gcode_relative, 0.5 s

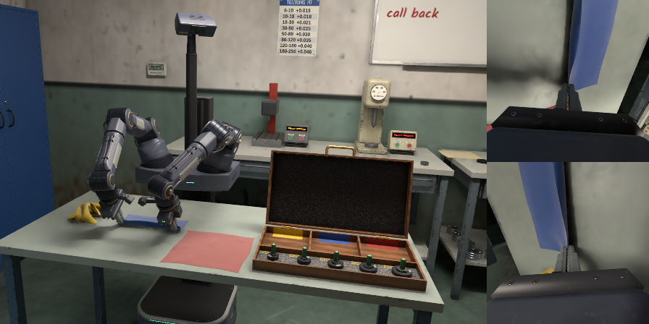R 519 -112 28, -53 1 -85, 85 -2 -53, 2. L 524 108 26, -53 1 -85, -85 2 53, 2. Base. Camera 1871 603 636, -96 -17 -24, -18 98 3

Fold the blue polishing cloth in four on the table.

T1 G91 G1 X1.1 Y0.0 Z0.1 A0.0 B0.0 C0.0 S18.1
T2 G91 G1 X1.3 Y0.1 Z0.3 A0.0 B0.0 C0.0 S18.2
